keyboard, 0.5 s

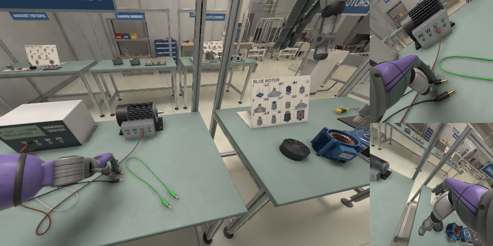R 217 34 279, 0 100 0, 5 0 100, 96, tips 15 -12 123, 21 106 124, 4 106 125, -13 107 122. L -312 506 289, 6 100 1, 19 0 -98, 7, tips 13 -38 123, 24 -58 125, 6 -62 123, -10 -40 60. Base. Camera 521, 0 63 78, 100 0 0

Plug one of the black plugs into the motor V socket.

L> d18 r53 w5 q13 x7 thumb 0 -1 0 index 0 1 0 ring 0 -1 -3
